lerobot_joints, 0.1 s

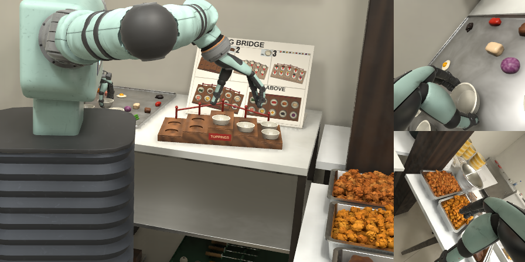R joints 82 84 -67 141 -143 92 -126, 389 -210 284, 0 0 -100, 100 0 0, 81, tips 13 -10 103, 18 89 104, 3 89 105. L joints -21 2 72 116 52 -88 24, 49 620 28, 0 0 -100, -40 -92 0, 47, tips 13 -10 104, 18 -69 105, 4 -69 105. Torso joints 325. Base. Camera 188 -1416 641, 9 94 -33, 100 -8 4
{"right_j1.pos": 81.7, "right_j2.pos": 83.7, "right_j3.pos": -67.1, "right_j4.pos": 141.1, "right_j5.pos": -142.5, "right_j6.pos": 92.1, "right_j7.pos": -126.0, "right_grip.pos": 100, "right_thumb_x.pos": 12.6, "right_thumb_y.pos": -10.3, "right_thumb_z.pos": 103.3, "right_index_x.pos": 17.8, "right_index_y.pos": 89.0, "right_index_z.pos": 104.3, "right_middle_x.pos": 3.4, "right_middle_y.pos": 89.5, "right_middle_z.pos": 105.3, "left_j1.pos": -20.9, "left_j2.pos": 2.4, "left_j3.pos": 72.5, "left_j4.pos": 116.4, "left_j5.pos": 51.6, "left_j6.pos": -88.0, "left_j7.pos": 23.9, "left_grip.pos": 58, "left_thumb_x.pos": 13.0, "left_thumb_y.pos": -9.7, "left_thumb_z.pos": 104.4, "left_index_x.pos": 17.9, "left_index_y.pos": -69.2, "left_index_z.pos": 105.5, "left_middle_x.pos": 3.6, "left_middle_y.pos": -68.8, "left_middle_z.pos": 105.2, "t1.pos": 325.2, "forward.pos": 0.0, "left.pos": 0.0, "turn_left.pos": 0.0}

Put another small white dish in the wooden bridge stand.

{"right_j1.pos": 81.7, "right_j2.pos": 83.7, "right_j3.pos": -67.1, "right_j4.pos": 141.1, "right_j5.pos": -142.5, "right_j6.pos": 92.1, "right_j7.pos": -125.9, "right_grip.pos": 100, "right_thumb_x.pos": 12.6, "right_thumb_y.pos": -10.2, "right_thumb_z.pos": 103.3, "right_index_x.pos": 17.8, "right_index_y.pos": 89.0, "right_index_z.pos": 104.3, "right_middle_x.pos": 3.4, "right_middle_y.pos": 89.4, "right_middle_z.pos": 105.3, "left_j1.pos": -21.4, "left_j2.pos": 3.4, "left_j3.pos": 72.9, "left_j4.pos": 117.9, "left_j5.pos": 53.4, "left_j6.pos": -90.7, "left_j7.pos": 25.9, "left_grip.pos": 39, "left_thumb_x.pos": 13.6, "left_thumb_y.pos": -20.9, "left_thumb_z.pos": 103.5, "left_index_x.pos": 17.9, "left_index_y.pos": -62.5, "left_index_z.pos": 104.8, "left_middle_x.pos": 4.0, "left_middle_y.pos": -64.4, "left_middle_z.pos": 104.3, "t1.pos": 325.2, "forward.pos": 0.0, "left.pos": 0.0, "turn_left.pos": 0.0}
